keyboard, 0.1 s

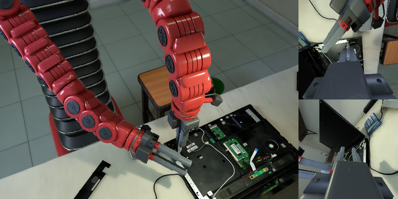R 92 652 326, 88 16 -44, -31 91 -29, 24. L 86 638 401, 0 100 0, -38 0 93, 10. Camera 763, -1 75 66, 100 1 0

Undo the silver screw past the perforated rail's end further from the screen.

L> d1 e13 x10
